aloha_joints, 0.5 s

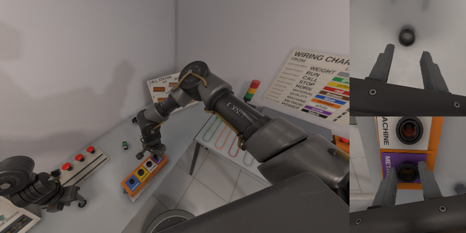R joints 95 -6 -129 94 -51 2 -129, 457 -16 827, 0 0 -100, 67 74 0, 32. L joints 89 57 -125 125 -60 -20 -29, 355 368 821, 0 0 -100, -4 -100 0, 40. Torso joints 758. Base. Camera 128 -23 1456, 67 -21 -71, -29 -96 0
[1.554, 0.999, -2.176, 2.190, -1.047, -0.355, -0.510, 0.37, 1.663, -0.099, -2.243, 1.647, -0.889, 0.042, -2.251, 0.29, 0.758, 0.000, 0.000, 0.000]

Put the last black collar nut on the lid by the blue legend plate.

[1.554, 1.000, -2.176, 2.190, -1.047, -0.354, -0.510, 0.37, 1.629, -0.079, -2.185, 1.632, -0.955, 0.024, -1.937, 0.00, 0.758, 0.000, 0.000, 0.000]
